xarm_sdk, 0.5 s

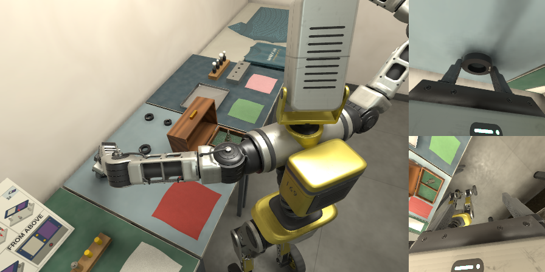R 352 -304 468, 0 0 -100, 0 -100 0, 110. L 470 640 24, 34 36 -87, -72 69 0, 64. Base. Camera -318 402 910, 65 -21 -73, -37 -93 -6
right.set_servo_cartesian([351.8, -304.5, 468.0, 180.0, 0.0, 0.0])
right.set_gripper_position(850)
left.set_servo_cartesian([470.0, 640.4, 24.1, 179.9, 29.7, -133.8])
left.set_gripper_position(495)
base.move(0.0, 0.0, 0.0)

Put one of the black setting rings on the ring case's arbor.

right.set_servo_cartesian([351.1, -305.1, 468.1, 180.0, 0.0, 0.0])
left.set_servo_cartesian([464.7, 607.7, 119.2, 180.2, 29.9, -138.4])
left.set_gripper_position(418)
